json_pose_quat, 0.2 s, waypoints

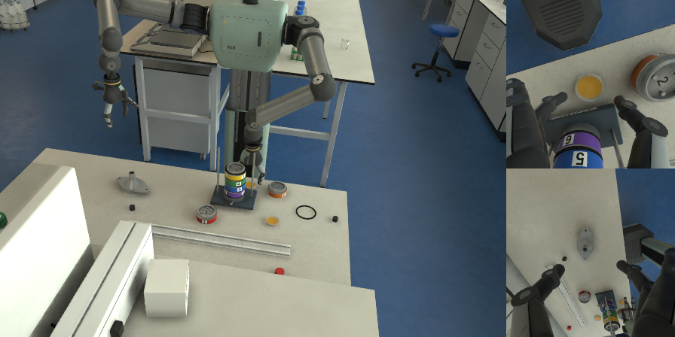R 482 -427 308, -2 0 -100, -98 18 2, 80, tips 0 -50 145, 23 103 129, 0 48 147, -23 103 129. L 383 98 50, -1 1 -100, 33 94 1, 71, tips 0 46 145, 23 -98 133, 0 -43 147, -23 -103 129. Base. Camera 1869 276 1162, -81 -9 -58, -16 98 7
{"right": {"position": [0.482, -0.427, 0.308], "rotation": [0.010, 0.641, -0.768, -0.008], "gripper": 0.080, "thumb": [0.000, -0.050, 0.145], "index": [0.023, 0.103, 0.129], "middle": [0.000, 0.048, 0.147], "ring": [-0.023, 0.103, 0.129]}, "left": {"position": [0.383, 0.098, 0.050], "rotation": [0.005, -0.170, -0.985, -0.005], "gripper": 0.071, "thumb": [0.000, 0.046, 0.145], "index": [0.023, -0.098, 0.133], "middle": [0.000, -0.043, 0.147], "ring": [-0.023, -0.103, 0.129]}, "base": [0.000, 0.000, 0.000]}

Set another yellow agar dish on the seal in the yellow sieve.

{"right": {"ring": [-0.023, 0.102, 0.129]}, "left": {"position": [0.382, 0.097, 0.034], "rotation": [0.002, -0.170, -0.985, -0.003], "thumb": [0.000, 0.045, 0.145], "index": [0.023, -0.103, 0.129], "middle": [0.000, -0.044, 0.147]}}
